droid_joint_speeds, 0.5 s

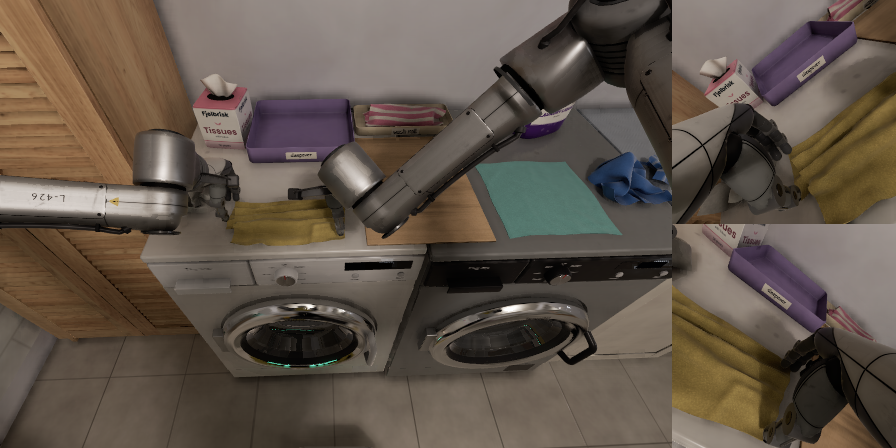R joints 104 32 -123 116 41 -58 129, 612 -2 33, 1 -1 -100, 100 2 1, 79, tips 11 7 134, 24 100 136, 7 104 135, -12 100 131. L joints 69 69 -88 126 34 -64 91, 615 228 56, 1 0 -100, -100 0 -1, 42, tips 14 -22 134, 25 -79 136, 6 -80 135, -11 -80 132. Torso joints 704. Base. Head 0 49. Camera 134 2 549, 66 0 -76, 0 -100 0

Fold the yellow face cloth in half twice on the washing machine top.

[0.00, 0.09, -0.02, 0.08, -0.15, 0.06, -0.06, 0.41, 0.004, -0.001, -0.002, 0.001, -0.014, -0.003, 0.000, -0.023, 0.000, 0.000, -0.026, 0.000, -0.03, -0.03, -0.03, 0.09, -0.13, -0.10, 0.12, 0.64, 0.002, 0.003, -0.001, 0.000, 0.002, -0.001, 0.000, 0.007, 0.000, 0.000, 0.002, 0.000, -0.004, 0.000, 0.000, 0.000, 0.00, 0.00]
